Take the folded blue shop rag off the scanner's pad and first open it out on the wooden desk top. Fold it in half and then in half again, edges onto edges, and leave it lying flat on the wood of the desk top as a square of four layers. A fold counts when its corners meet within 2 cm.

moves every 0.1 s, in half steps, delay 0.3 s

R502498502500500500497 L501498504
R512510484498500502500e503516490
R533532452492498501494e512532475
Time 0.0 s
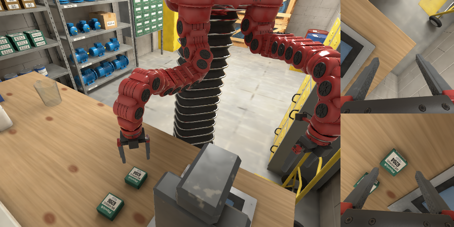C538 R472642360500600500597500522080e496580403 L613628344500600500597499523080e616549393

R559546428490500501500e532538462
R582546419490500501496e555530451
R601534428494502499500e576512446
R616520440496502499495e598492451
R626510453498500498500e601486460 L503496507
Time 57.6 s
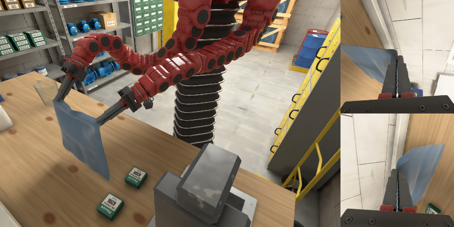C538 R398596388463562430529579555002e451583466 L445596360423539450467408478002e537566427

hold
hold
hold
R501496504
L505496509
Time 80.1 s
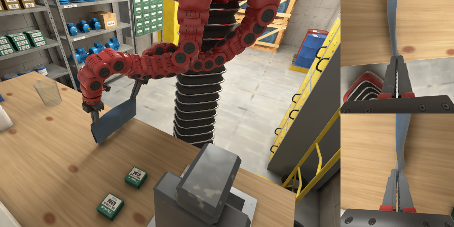C538 R420637404482598511583521448003e465577432 L452636456461588473417480552003e525589485

hold
hold
hold
hold
R510512497506506499500 L509512495485498504500
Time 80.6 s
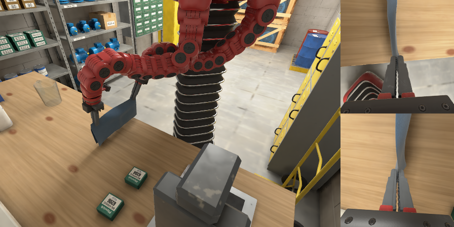C538 R420637404482598511583521448003e465577432 L452636456461588473417480552003e525589485

R521524493512512500500 L518526488473496508500
R537534485520514501500 L531536480470494514500
R548534477525512506500 L544538472475492517500
R557528470529508508500e573512397 L553530469487492520500
R563528467529504512500e588508395 L559532466499494522500
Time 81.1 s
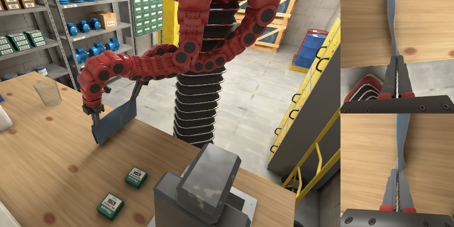C538 R421639404484598515581522446003e466578429 L453638455460585467417482553003e527592486

R563530467526500514500e595504404 L560532464509494523500
R563536467524496518500e601506416 L562540464517496523500
R561540466518492519500e602504426 L561544466523500522500
R561546468513490520500e597514441 L559548468527502520500
R557550468509490522500 L557550470528504518500
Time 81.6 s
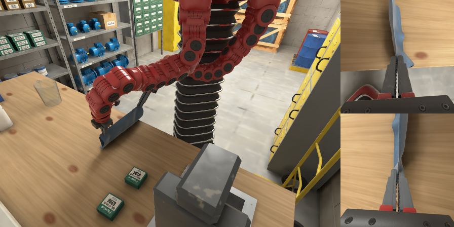C538 R431646398480592532577535447003e479580412 L463644448451578461418473550003e541606486

R555550468505490521500 L555552470526504518500
R553550469501490520500 L555554471524506516500
R549548471499492520500 L550550473520506515500
R546544474499492520500 L546540474518508515500
R542538476497494520500 L544538478516508514500
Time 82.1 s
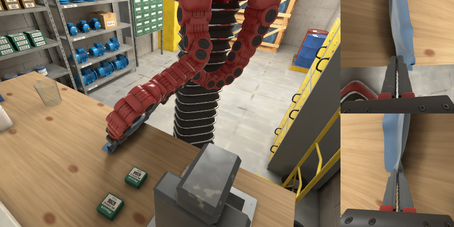C538 R443656391466586538574550455003e498586401 L475656441441577476423455545003e559617477

R542536476497494518500 L541534480514508512500
R540534477496494516500 L539532479512506512500
R537532479496494514500 L539532479510506512500
R535530481494494513500 L537532481511506510500
R526520486 L528522486
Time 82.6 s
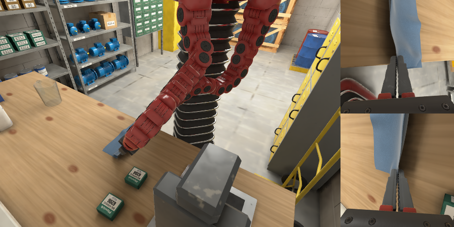C538 R450664386455581536570558457003e506593401 L482662437434574486429444543003e568622472

R518512490497496506500 L517512492503502505500
hold
hold
R501498504
hold
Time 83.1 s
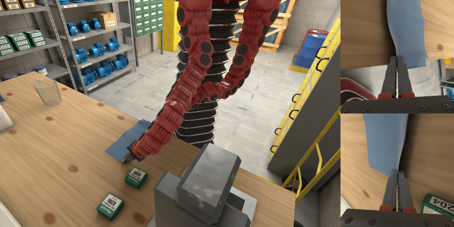C538 R455669382448579533567561458003e512598402 L487667434430571492433439542003e576625468

hold
hold
R499492504500502498500 L500494502
R491476507499510490500 L491476505492500503500
R478454509497518479500 L481456507482500501500
R470436510496520469500 L470438510472500496500
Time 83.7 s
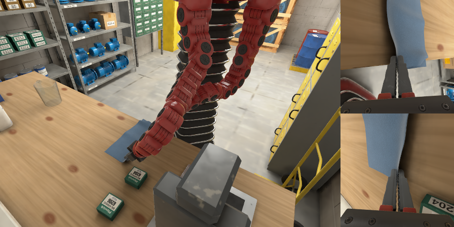C538 R455669382448579533567561459003e512599402 L487668434430571492433439542003e576625468

R464424511495516463500 L462430511467500489500
R460418512496510461500 L454424510466498483500
R452412513493506463500 L449418507465496477500
R448404511489502466500e417398490 L446414508468492473500
R444404510484500469500e422384497 L445414506470490471500
